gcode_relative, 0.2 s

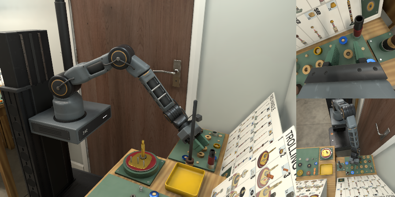R 709 49 53, 78 -27 -56, -32 -95 0, 41. Base. Camera 761 -742 567, -33 87 -37, 93 36 1

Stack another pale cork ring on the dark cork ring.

G91 G1 X-0.1 Y-0.9 Z-10.5
